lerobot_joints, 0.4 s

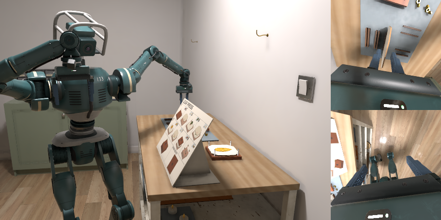R joints 107 32 -70 100 -69 115 -105, 397 -125 334, 0 0 -100, 0 -100 0, 110. L joints 38 136 -111 70 -25 60 -117, -103 729 142, 0 0 -100, -41 -91 0, 28. Torso joints 368. Base. Camera 1360 -336 516, -83 51 -23, 53 85 0
{"right_j1.pos": 106.6, "right_j2.pos": 32.3, "right_j3.pos": -69.6, "right_j4.pos": 99.8, "right_j5.pos": -69.4, "right_j6.pos": 115.4, "right_j7.pos": -105.3, "right_grip.pos": 100, "left_j1.pos": 37.7, "left_j2.pos": 135.5, "left_j3.pos": -110.8, "left_j4.pos": 69.8, "left_j5.pos": -25.3, "left_j6.pos": 60.2, "left_j7.pos": -116.6, "left_grip.pos": 26, "t1.pos": 367.7, "forward.pos": 0.0, "left.pos": 0.0, "turn_left.pos": 0.0}

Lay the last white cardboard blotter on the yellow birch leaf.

{"right_j1.pos": 106.6, "right_j2.pos": 32.3, "right_j3.pos": -69.6, "right_j4.pos": 99.8, "right_j5.pos": -69.4, "right_j6.pos": 115.4, "right_j7.pos": -105.3, "right_grip.pos": 100, "left_j1.pos": 37.7, "left_j2.pos": 135.5, "left_j3.pos": -110.8, "left_j4.pos": 69.7, "left_j5.pos": -25.3, "left_j6.pos": 60.3, "left_j7.pos": -116.6, "left_grip.pos": 0, "t1.pos": 367.7, "forward.pos": 0.0, "left.pos": 0.0, "turn_left.pos": 0.0}
